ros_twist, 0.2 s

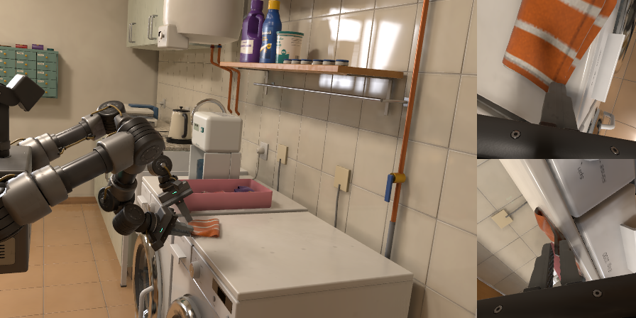R 591 -47 871, 93 21 -29, -33 24 -91, 10. L 632 86 867, 49 -20 -85, -86 4 -51, 0. Base. Camera 168 -1402 1375, 38 91 -18, 92 -38 8

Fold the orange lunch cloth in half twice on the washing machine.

right_twist: {linear: {x: 0.002, y: 0.001, z: 0.009}, angular: {x: -0.10, y: 0.02, z: 0.04}}
right_gripper: {position: 0.015}
left_twist: {linear: {x: 0.000, y: 0.000, z: 0.000}, angular: {x: 0.00, y: 0.00, z: 0.00}}
left_gripper: {position: 0.000}
cmd_vel: {linear: {x: 0.000, y: 0.000}, angular: {z: 0.00}}
